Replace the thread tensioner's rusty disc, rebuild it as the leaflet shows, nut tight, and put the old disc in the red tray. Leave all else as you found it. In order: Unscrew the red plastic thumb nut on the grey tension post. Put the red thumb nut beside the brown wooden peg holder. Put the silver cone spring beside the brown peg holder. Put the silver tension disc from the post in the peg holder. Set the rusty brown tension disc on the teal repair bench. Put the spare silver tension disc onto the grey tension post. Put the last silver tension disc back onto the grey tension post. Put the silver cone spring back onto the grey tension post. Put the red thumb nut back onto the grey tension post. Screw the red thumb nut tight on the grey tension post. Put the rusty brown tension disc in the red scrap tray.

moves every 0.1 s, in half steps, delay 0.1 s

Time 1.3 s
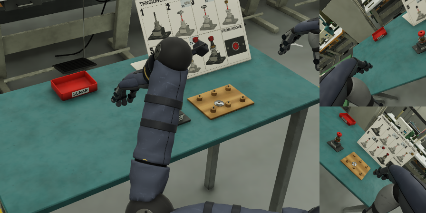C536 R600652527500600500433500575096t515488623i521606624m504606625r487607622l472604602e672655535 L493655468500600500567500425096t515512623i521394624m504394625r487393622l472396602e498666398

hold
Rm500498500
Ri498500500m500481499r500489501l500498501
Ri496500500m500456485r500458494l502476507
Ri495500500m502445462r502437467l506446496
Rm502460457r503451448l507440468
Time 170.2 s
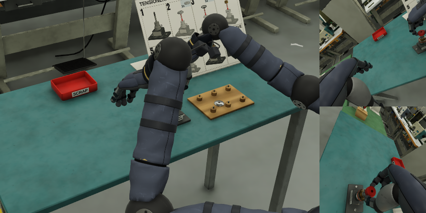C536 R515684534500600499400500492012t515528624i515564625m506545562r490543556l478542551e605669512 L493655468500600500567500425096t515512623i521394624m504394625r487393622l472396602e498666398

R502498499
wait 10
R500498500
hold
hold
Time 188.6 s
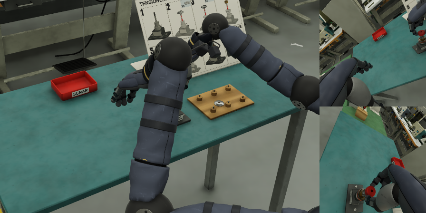C536 R516683534500600499400500492011t515529625i515565626m507545563r490542556l478542550e605670512 L493655468500600500567500425096t515512623i521394624m504394625r487393622l472396602e498666398

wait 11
Rt501509498i502490497
Rt500502500i500498500
Rt500499500i500501500
Rt500498500i500502500
Rt500497500i500503500
R500500500t500496500i500505500m500500501r500500501l500500501
Ri500503499m500499505r500500503l500498504
Rt500499499i500500499m499499506r500499503l501497504
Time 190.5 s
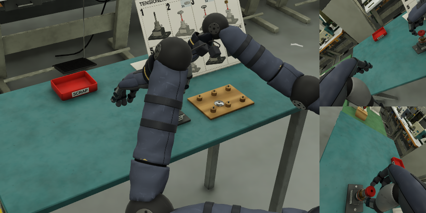C536 R516683534500600499400500492017t515525625i515569626m507545563r490543556l478542551e605670512 L493655468500600500567500425096t515512623i521394624m504394625r487393622l472396602e498666398

Rm499500506r500498507l500499503
Rm500500503l500500502
Rm500500502r500500504l500500502
Rm500500502r500500502
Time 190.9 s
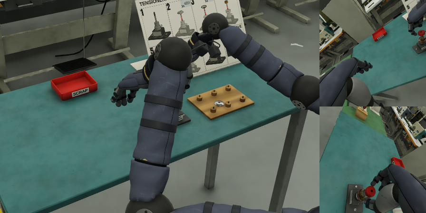C536 R516683534500600499400500491018t515524624i515570625m506544570r490540563l478540555e605670512 L493655468500600500567500425096t515512623i521394624m504394625r487393622l472396602e498666398

Rm500500502r500500502l501500502
Rm500500502
Rm500500502l500500502
R500500500500508500500m500500502
R500500500500530500500m500500502
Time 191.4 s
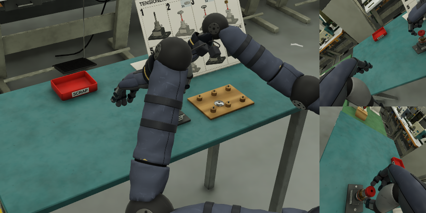C536 R516683534500600499400500492017t515524624i515570625m506544573r490541566l478540558e605670512 L493655468500600500567500425096t515512623i521394624m504394625r487393622l472396602e498666398

R501500502500552500500l501500501
R503500500500560500500
R502500499502560499500
R499500498502560499500
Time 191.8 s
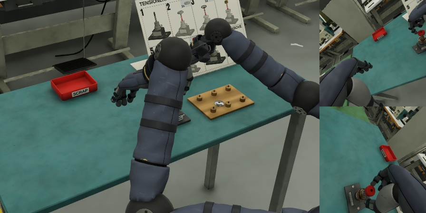C536 R516683534500600499405500530017t515524624i515570625m507543574r490541566l479540559e606674512 L493655468500600500567500425096t515512623i521394624m504394625r487393622l472396602e498666398

R497500497500562500500
R499500498500562500500
R500500500500560500500
R498498501502552499500
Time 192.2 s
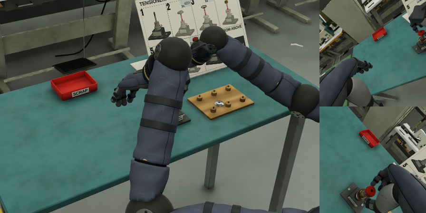C536 R516684534500600499428501570017t515524624i515570625m507543574r490541566l479540559e603675510 L493655468500600500567500425096t515512623i521394624m504394625r487393622l472396602e498666398

R498498501502530499500
hold
hold
hold
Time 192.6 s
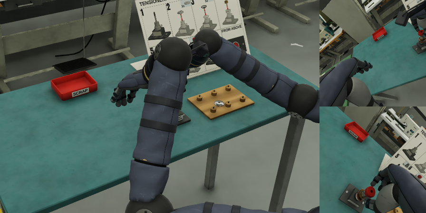C536 R515683534500600500443500582017t515524624i515570625m507543574r490541566l479540559e600673507 L493655468500600500567500425096t515512623i521394624m504394625r487393622l472396602e498666398

R502500499500500500500
hold
hold
Ri500498500
Rt500504501i500495500
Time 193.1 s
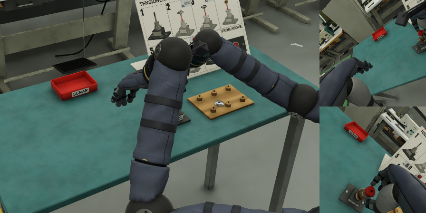C536 R516683534500600500443500582017t515524624i515570625m507543574r490541566l479540559e600673507 L493655468500600500567500425096t515512623i521394624m504394625r487393622l472396602e498666398

Ri500495500
Rt500504500i500494500
Rt500501500i500498500
Rt501506498i501494498m500500499
Rt501511497i502490497m500500497r500500497l500500498
